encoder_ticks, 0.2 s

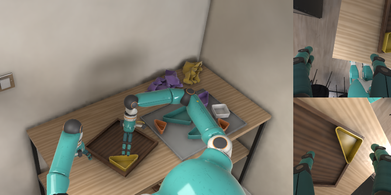R joints 118 54 -70 97 112 -88 -58, 477 -40 109, -18 21 -96, -61 75 27, 126, tips 0 -74 146, 12 73 147, -12 73 147. L joints 126 86 -70 106 -68 104 -38, 468 275 210, 0 0 -100, 0 -100 0, 126, tips 0 75 145, 12 -74 147, -12 -74 147. Torso joints 356. Base. Camera -380 828 1469, 50 -57 -65, -71 -70 7
3386,2662,1257,3153,3317,1048,1383,126,0,-74,146,12,73,147,-12,73,147,3484,3029,1256,3258,1274,3234,1621,126,0,75,145,12,-74,147,-12,-74,147,356,0,0,2048

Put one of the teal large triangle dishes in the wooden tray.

3381,2732,1260,3225,3319,1066,1464,126,0,-75,145,12,74,146,-12,74,146,3484,3029,1256,3258,1274,3234,1621,126,0,75,145,12,-74,147,-12,-74,147,357,0,0,2048
